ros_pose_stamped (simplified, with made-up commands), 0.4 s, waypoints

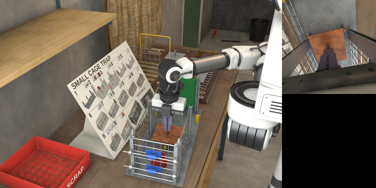R 514 -129 68, 1 0 -100, -100 -9 -1, 3. Base. Camera 237 714 732, 35 -78 -51, -92 -40 -2
pose: {position: {x: 0.5142, y: -0.1293, z: 0.0675}, orientation: {x: -0.739, y: 0.674, z: -0.003, w: 0.005}}
gripper: {position: 0.0031}
base: {forward: 0.0000, left: 0.0000, turn_left: 0.000}

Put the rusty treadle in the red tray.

pose: {position: {x: 0.5152, y: -0.1256, z: 0.2174}, orientation: {x: -0.739, y: 0.674, z: -0.003, w: 0.005}}
gripper: {position: 0.0000}
base: {forward: 0.0001, left: 0.0001, turn_left: 0.000}
